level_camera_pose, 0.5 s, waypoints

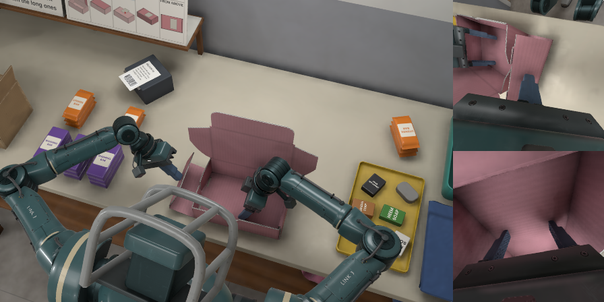R 21 1287 693, -33 94 10, -29 0 -96, 80. L -175 1232 751, 55 82 -17, -78 58 23, 0. Base. Camera 1305, -2 83 56, 100 3 0
R505822423467594510471500404080 L456808438555582483422558523000 B500500500

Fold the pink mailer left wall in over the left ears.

R505825423467594510471500404080 L449810440548586485417550525000
